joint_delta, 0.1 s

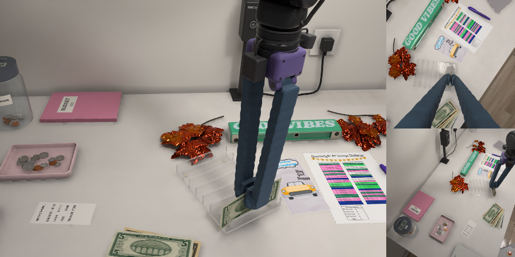R joints -3 48 104 0 28 21, 728 31 818, 0 0 -100, -31 -95 0, 1. Torso joints 222. Camera 252 -195 1330, 64 51 -58, 64 -77 3

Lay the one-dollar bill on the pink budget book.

R500498501500501500499
